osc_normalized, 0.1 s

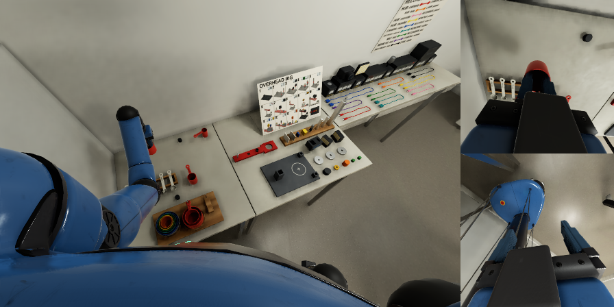R 122 -215 144, 0 0 -100, 0 -100 0, 94. L 514 509 156, 6 6 -100, 53 -85 -2, 21. Base. Head 12 58. Camera 98 14 898, 52 11 -85, 21 -98 0

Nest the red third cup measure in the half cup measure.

[0.000, 0.000, 0.000, 0.000, 0.000, 0.000, -1.00, -0.047, -0.051, 0.014, -0.001, 0.007, -0.110, 0.36, 0.000, 0.000, 0.000, 0.000, 0.000]
